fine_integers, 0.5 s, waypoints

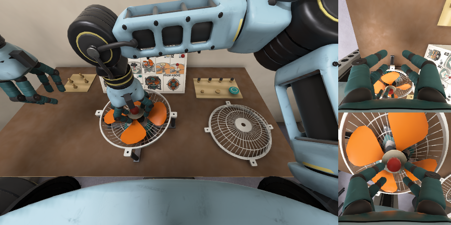R 319 110 137, 0 0 -100, 43 -90 0, 39, tips 18 -28 131, 19 28 131, -19 27 131, -19 -27 131. L 344 349 196, 0 0 -100, 100 5 0, 30, tips 18 23 131, 19 -23 131, -19 -23 131, -19 23 131. Base. Head 0 57. Camera 122 2 444, 54 0 -84, 0 -100 0
31852,10971,13660,30628,6976,55,3913,1835,-2751,13088,1857,2782,13103,-1857,2692,13078,-1857,-2706,13063,34417,34900,19554,21697,22699,-73,2963,1826,2316,13127,1857,-2267,13111,-1857,-2328,13119,-1857,2331,13114,0,0,0,10,9996

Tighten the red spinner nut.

33753,9927,13680,20884,23496,-2,3868,1836,-2731,13085,1857,2746,13097,-1857,2720,13083,-1857,-2718,13061,34415,34909,19547,21708,22711,-60,2967,1828,2301,13052,1857,-2267,13083,-1857,-2319,13121,-1857,2333,13121,-6,3,2,1,9993
